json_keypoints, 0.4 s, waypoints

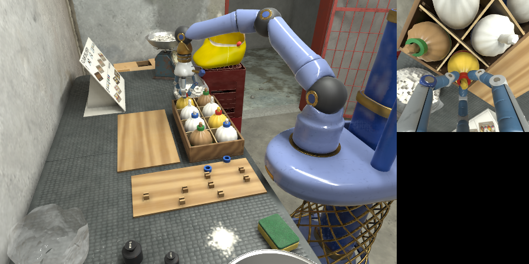R 406 -463 116, 2 0 -100, 98 20 2, 20, tips 0 -16 146, 16 10 146, -16 10 146. Base. Camera 591 661 632, -18 -83 -53, -98 22 -1
{"arm": {"points": [403.8, -463.3, 236.4, 386.1, -467.1, 116.0, 425.4, -459.2, 116.7], "thumb": [0.0, -15.9, 145.6], "index": [16.4, 9.7, 145.5], "middle": [-16.3, 10.0, 145.7]}, "base": [0.0, 0.0, 0.000]}

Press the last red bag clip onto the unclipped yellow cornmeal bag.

{"arm": {"points": [403.2, -463.8, 235.8, 383.5, -468.0, 115.5, 426.8, -459.3, 116.2], "thumb": [0.0, -18.6, 146.0], "index": [17.7, 10.3, 145.7], "middle": [-18.5, 11.5, 146.2]}, "base": [0.0, 0.1, 0.000]}
